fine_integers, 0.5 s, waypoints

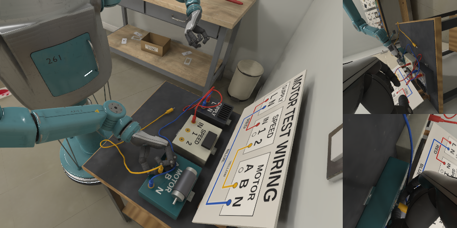R 632 -42 49, 77 -45 -45, 52 86 2, 9, tips 18 30 107, 18 64 107, 6 43 73. L 415 437 164, 87 0 -50, -1 100 -1, 12, tips 17 -28 106, 17 -66 108, 6 -44 74. Base. Camera 764 -210 579, -38 51 -77, 75 66 7
63186,-4193,4912,5637,19722,-3201,898,1826,2957,10668,1795,6401,10741,617,4308,7337,41510,43747,16400,-110,20903,-15,1192,1713,-2793,10650,1730,-6596,10813,613,-4373,7410,0,0,0

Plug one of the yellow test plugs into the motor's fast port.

63223,-4407,6886,5644,19720,-3216,907,1723,3013,10668,1749,6494,10730,617,4380,7564,41529,43729,16390,-108,20905,-14,1196,1681,-2709,10622,1720,-6578,10810,610,-4377,7406,6,-4,-1
